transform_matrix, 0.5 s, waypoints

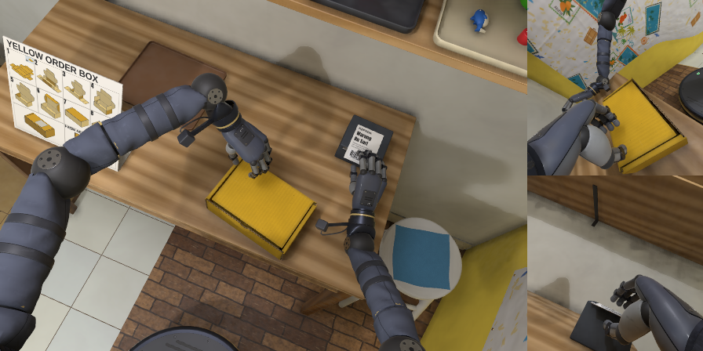R 773 -216 878, 86 29 -41, 44 -3 90, 34, tips 15 22 124, 21 71 125, 4 72 125, -12 72 122, -27 74 109. L 612 43 946, 0 0 -100, 22 97 0, 34, tips 15 -23 124, 21 -72 125, 4 -71 125, -12 -72 122, -27 -75 109. Base. Camera 230 -85 1812, 40 8 -91, 36 -93 8
right matrix: -0.251 0.439 0.863 0.773 0.956 -0.027 0.292 -0.216 0.152 0.898 -0.412 0.878; gripper: 0.034; thumb: 0.015 0.022 0.124; index: 0.021 0.071 0.125; middle: 0.004 0.072 0.125; ring: -0.012 0.072 0.122; little: -0.027 0.074 0.109
left matrix: -0.975 0.223 -0.001 0.612 0.223 0.975 -0.002 0.043 0.001 -0.002 -1.000 0.946; gripper: 0.034; thumb: 0.015 -0.023 0.124; index: 0.021 -0.072 0.125; middle: 0.004 -0.071 0.125; ring: -0.012 -0.072 0.122; little: -0.027 -0.075 0.109
base: 0.000 0.000 0.000

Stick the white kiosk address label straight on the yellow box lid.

right matrix: -0.250 0.436 0.864 0.774 0.956 -0.028 0.291 -0.218 0.151 0.899 -0.410 0.878; gripper: 0.026; thumb: 0.015 0.026 0.124; index: 0.021 0.067 0.125; middle: 0.004 0.067 0.125; ring: -0.012 0.066 0.122; little: -0.027 0.070 0.109
left thumb: 0.015 -0.022 0.124; index: 0.021 -0.071 0.125; ring: -0.013 -0.072 0.122; little: -0.027 -0.074 0.109
